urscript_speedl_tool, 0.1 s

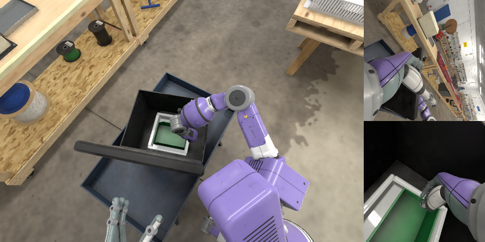R -32 972 294, -35 93 9, 91 37 -20, 7, tips 14 37 123, 22 60 123, 6 60 124, -10 43 56. L -118 405 -37, 27 -1 96, 87 -43 -24, 96, tips 15 12 123, 21 -106 124, 4 -106 125, -13 -107 122. Camera 1762, -5 93 37, 100 6 0

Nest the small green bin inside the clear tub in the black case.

speedl(in_tool([0.000, -0.026, -0.046, 0.00, 0.00, 0.00]), a=5) # right
rq_move(217) # right
set_thumb([0.000, -0.034, 0.006]) # right
set_index([0.000, 0.024, 0.008]) # right
set_middle([0.000, 0.019, 0.008]) # right
set_ring([0.000, -0.006, 0.020]) # right
speedl(in_tool([0.000, 0.000, 0.000, 0.00, 0.00, 0.00]), a=5) # left
rq_move(0) # left
set_thumb([0.000, 0.000, 0.000]) # left
set_index([0.000, 0.000, 0.000]) # left
set_middle([0.000, 0.000, 0.000]) # left
set_ring([0.000, 0.000, 0.000]) # left
